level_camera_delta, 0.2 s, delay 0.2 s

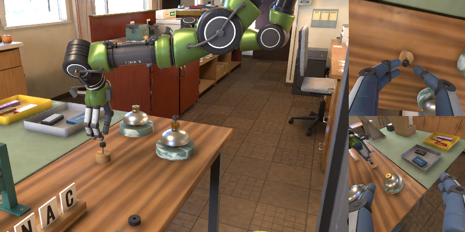R -71 251 1253, -73 54 -41, -45 7 89, 126, tips 0 -75 146, 12 74 147, -12 74 147. L -210 375 879, 0 100 0, 34 0 94, 25, tips 0 22 145, 12 -20 146, -12 -20 146. Camera 465, 0 35 94, 100 0 0

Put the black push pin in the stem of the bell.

R500500500 L502532499500500499500t500500500i500500500m500500501
